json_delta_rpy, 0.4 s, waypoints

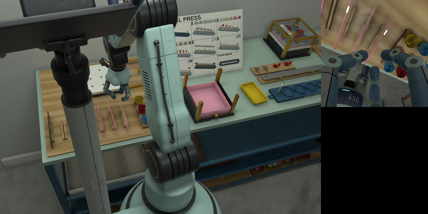R 397 41 156, 0 -1 -100, -3 -100 1, 26, tips 0 -21 146, 18 10 147, -19 11 147. Base. Camera -405 216 1030, 60 -27 -75, -33 -94 7

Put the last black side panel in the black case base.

{"arm": {"position": {"x": 3.6, "y": 155.6, "z": -24.1}, "rotation": {"roll": 0.5, "pitch": -0.1, "yaw": 0.0}, "thumb": {"thumb_x": 0.0, "thumb_y": 0.5, "thumb_z": 0.8}, "index": {"index_x": 0.1, "index_y": 0.0, "index_z": 0.0}, "middle": {"middle_x": 0.3, "middle_y": -0.4, "middle_z": -0.1}}, "base": {"forward": 0.0, "left": 0.1, "turn_left": 0.0}}
